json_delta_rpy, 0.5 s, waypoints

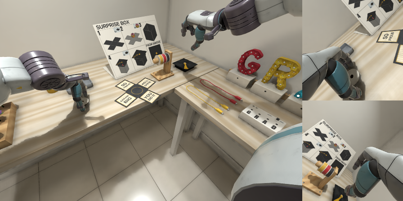R 618 -579 233, 46 -30 -84, 86 -8 50, 40, tips 21 17 153, 21 99 155, 9 54 93. L 776 -74 28, 0 0 -100, -94 34 0, 78, tips 22 -9 153, 30 -107 154, 5 -108 154. Camera 242 -52 434, 57 -46 -69, -63 -78 0

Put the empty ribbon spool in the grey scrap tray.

{"right": {"position": {"x": 0.0, "y": -0.1, "z": 0.0}, "grip": 0.34, "thumb": {"thumb_x": 0.0, "thumb_y": -0.2, "thumb_z": 0.0}, "index": {"index_x": 0.1, "index_y": -0.4, "index_z": 0.1}, "middle": {"middle_x": 0.0, "middle_y": 0.4, "middle_z": -0.3}}, "left": {"position": {"x": -0.6, "y": -0.8, "z": -4.3}, "rotation": {"roll": 0.0, "pitch": -0.1, "yaw": 0.0}, "grip": 0.57, "thumb": {"thumb_x": 0.0, "thumb_y": -6.0, "thumb_z": 0.0}, "index": {"index_x": 0.0, "index_y": 6.0, "index_z": 0.0}, "middle": {"middle_x": 0.0, "middle_y": 5.0, "middle_z": 0.0}}}
